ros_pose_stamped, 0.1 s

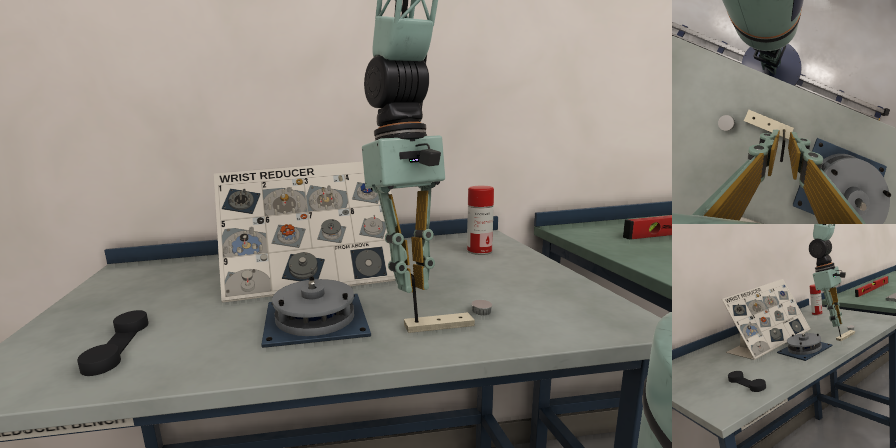R 246 -438 92, -2 17 -98, 97 24 2, 20. Base. Camera 428 221 367, -8 -97 -25, -99 9 -6
pose: {position: {x: 0.2464, y: -0.4378, z: 0.0917}, orientation: {x: -0.612, y: -0.786, z: -0.063, w: 0.061}}
gripper: {position: 0.0200}
base: {forward: 0.0000, left: 0.0000, turn_left: 0.000}

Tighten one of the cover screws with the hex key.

pose: {position: {x: 0.2468, y: -0.4378, z: 0.0912}, orientation: {x: -0.612, y: -0.786, z: -0.064, w: 0.062}}
gripper: {position: 0.0000}
base: {forward: -0.0001, left: 0.0000, turn_left: 0.000}
